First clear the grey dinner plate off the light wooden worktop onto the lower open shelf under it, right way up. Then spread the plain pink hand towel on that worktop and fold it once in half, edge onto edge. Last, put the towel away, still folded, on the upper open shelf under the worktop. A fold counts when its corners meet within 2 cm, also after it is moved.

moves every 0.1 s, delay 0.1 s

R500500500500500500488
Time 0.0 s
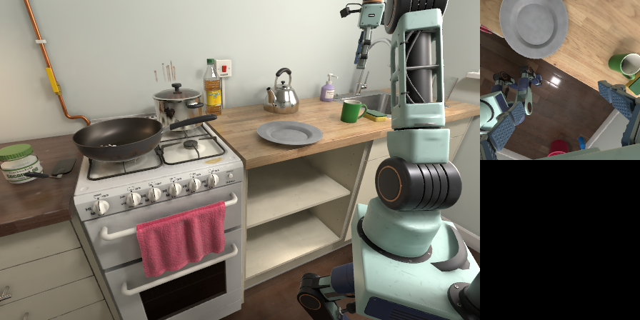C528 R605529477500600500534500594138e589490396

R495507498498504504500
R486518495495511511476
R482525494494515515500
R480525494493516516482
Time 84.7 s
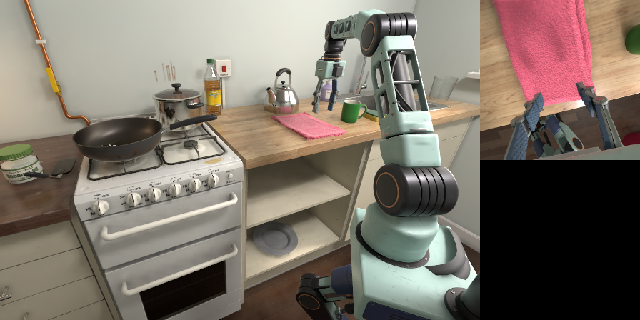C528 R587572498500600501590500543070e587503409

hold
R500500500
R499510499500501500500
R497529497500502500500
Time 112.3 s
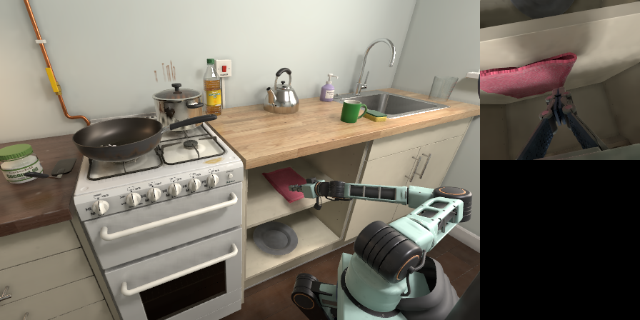C528 R565681503452549573416500445000e665619399

R492516504
R495516503
R496514503
R496508501
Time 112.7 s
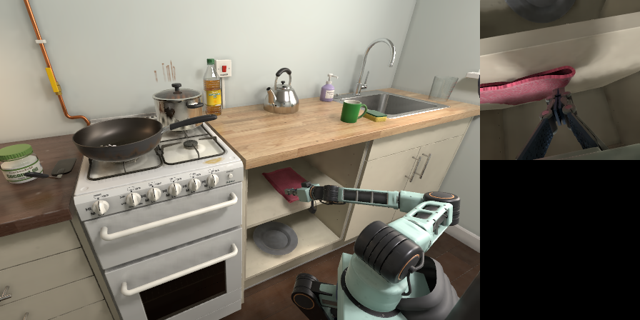C528 R562688505453550572417500445000e663627403

R494503498
R494500497
R493499497
R494499497
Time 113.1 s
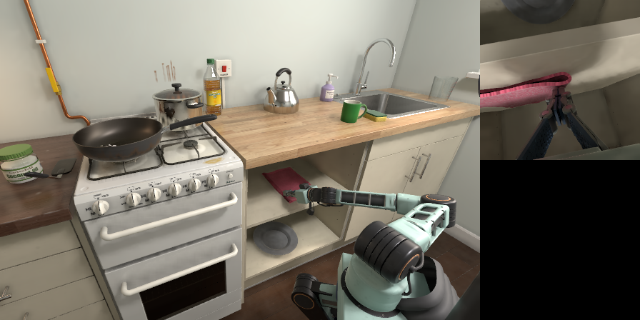C528 R559689504452550572417501445000e662630403

R494500497
hold
hold
hold
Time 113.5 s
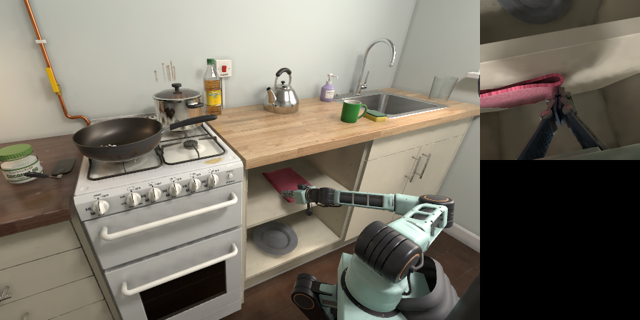C528 R557689503452550572417500445000e661631404

hold
hold
hold
R501500500
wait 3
R506497499
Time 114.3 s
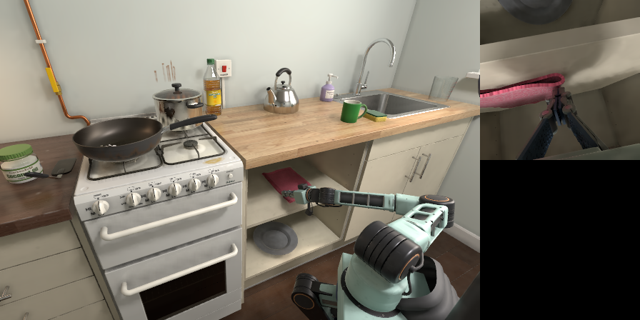C528 R558689503452550572417500445000e661630404

R512495498
R511498498
R508503498
R505506499
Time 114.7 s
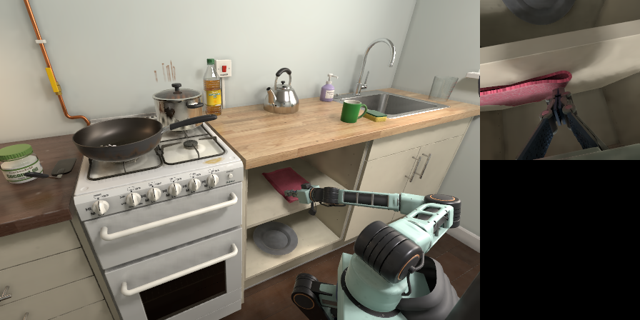C528 R562688502452550572417500445000e663628402

R503507499
R502505499
hold
R497501499
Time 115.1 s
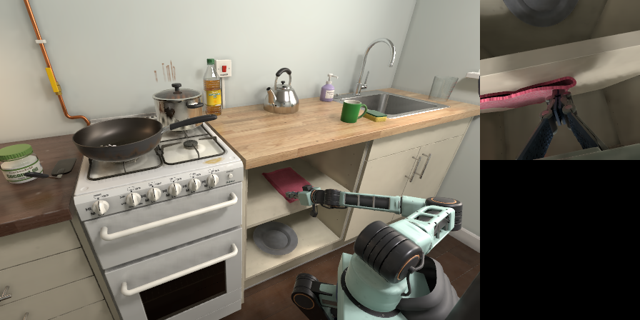C528 R563690502452550572417500445000e664630400

R494501498
R493501497
R493500496
R493500497
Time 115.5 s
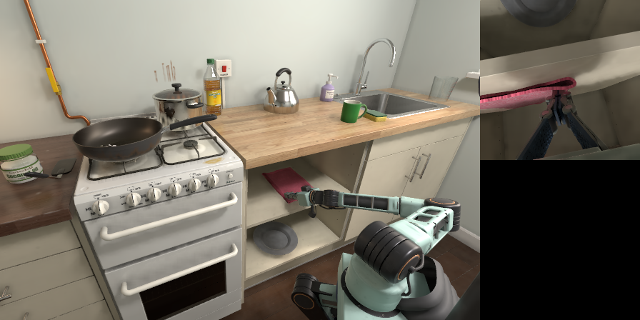C528 R561691501452550573417500445000e663631401

R493501497
hold
hold
hold
